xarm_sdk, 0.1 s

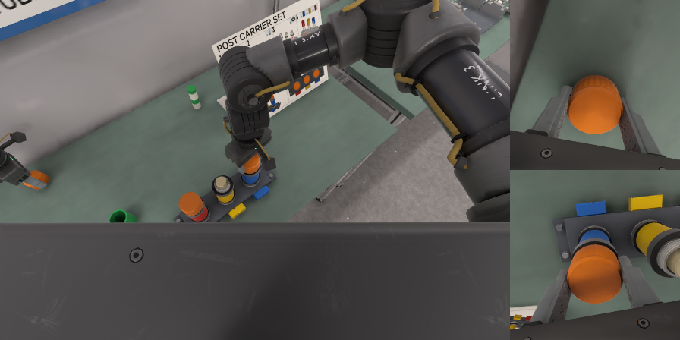R 395 15 144, 0 0 -100, -71 71 0, 53. L 395 710 19, 0 0 -100, -60 -80 0, 53. Base. Camera 110 0 718, 41 0 -91, 0 -100 0
right.set_servo_cartesian([395.5, 14.8, 144.4, 180.0, 0.0, -135.1])
right.set_gripper_position(410)
left.set_servo_cartesian([395.3, 710.2, 19.4, -180.0, 0.3, -36.9])
left.set_gripper_position(408)
base.move(0.0, 0.0, 0.0)

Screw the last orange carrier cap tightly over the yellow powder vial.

right.set_servo_cartesian([396.6, 14.1, 142.2, 180.0, -0.1, -144.1])
right.set_gripper_position(526)
left.set_servo_cartesian([395.9, 710.2, 19.3, -180.0, 0.3, -36.9])
left.set_gripper_position(333)
